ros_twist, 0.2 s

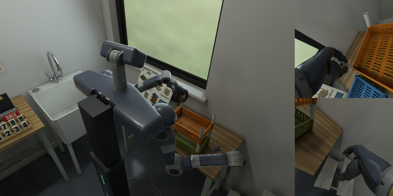R 402 -481 132, 0 0 -100, 100 0 0, 76, tips 15 1 125, 24 92 126, 6 92 125, -10 40 66, -21 39 59. L 525 -6 290, 3 -1 -100, -83 56 -3, 11, tips 15 -35 123, 23 -59 125, 6 -62 125, -10 -43 56, -22 -42 51. Base. Camera -365 -600 1138, 54 58 -62, 72 -70 -3

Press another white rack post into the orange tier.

right_twist: {linear: {x: 0.000, y: 0.000, z: 0.000}, angular: {x: 0.00, y: 0.00, z: 0.00}}
right_gripper: {position: 0.075}
right_thumb: {thumb_x: 0.000, thumb_y: 0.000, thumb_z: 0.000}
right_index: {index_x: 0.000, index_y: 0.000, index_z: 0.000}
right_middle: {middle_x: 0.000, middle_y: 0.000, middle_z: 0.000}
right_ring: {ring_x: 0.000, ring_y: 0.000, ring_z: 0.000}
right_little: {little_x: 0.000, little_y: 0.000, little_z: 0.000}
left_twist: {linear: {x: 0.000, y: 0.000, z: 0.000}, angular: {x: 0.00, y: 0.00, z: 0.00}}
left_gripper: {position: 0.013}
left_thumb: {thumb_x: -0.005, thumb_y: 0.051, thumb_z: 0.010}
left_index: {index_x: 0.001, index_y: -0.025, index_z: 0.005}
left_middle: {middle_x: 0.008, middle_y: -0.035, middle_z: 0.010}
left_ring: {ring_x: 0.000, ring_y: 0.000, ring_z: 0.000}
left_little: {little_x: 0.000, little_y: 0.000, little_z: 0.000}
cmd_vel: {linear: {x: 0.000, y: 0.000}, angular: {z: 0.00}}
